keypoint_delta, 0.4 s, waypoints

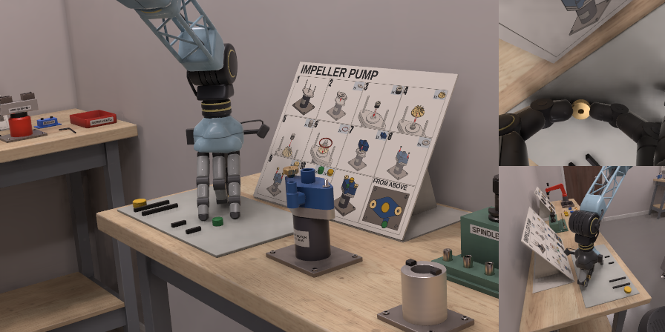R -88 473 1630, 0 100 -1, -6 -1 -100, 19, tips 0 -23 157, 30 115 165, 0 19 159, -30 114 165. Base. Camera 1334, -2 24 97, 100 8 0

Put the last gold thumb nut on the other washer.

R500497500500500489502501518t500506498i500491505m500489495r500491506 B500500500
